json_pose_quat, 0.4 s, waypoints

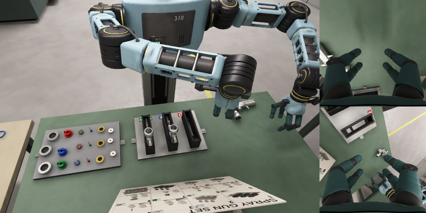R 424 132 263, -38 26 -88, -81 36 46, 47, tips 19 -31 131, 19 32 131, -19 32 131, -19 -32 131. L 429 423 100, 8 -2 -100, 99 -11 8, 50, tips 19 33 131, 19 -33 131, -19 -33 131, -19 33 131. Base. Camera 783 -140 715, -63 11 -77, 16 99 1
{"right": {"position": [0.424, 0.132, 0.263], "rotation": [0.095, 0.521, -0.819, -0.221], "gripper": 0.047, "thumb": [0.019, -0.031, 0.131], "index": [0.019, 0.032, 0.131], "middle": [-0.019, 0.032, 0.131], "ring": [-0.019, -0.032, 0.131]}, "left": {"position": [0.429, 0.423, 0.100], "rotation": [0.035, 0.744, 0.667, 0.024], "gripper": 0.050, "thumb": [0.019, 0.033, 0.131], "index": [0.019, -0.033, 0.131], "middle": [-0.019, -0.033, 0.131], "ring": [-0.019, 0.033, 0.131]}, "base": [0.000, 0.000, 0.000]}

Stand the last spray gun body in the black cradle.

{"right": {"position": [0.425, 0.156, 0.275], "rotation": [0.097, 0.371, -0.892, -0.238], "gripper": 0.046, "thumb": [0.019, -0.032, 0.131], "middle": [-0.019, 0.031, 0.131]}, "left": {"index": [0.019, -0.034, 0.131], "ring": [-0.019, 0.034, 0.131]}}
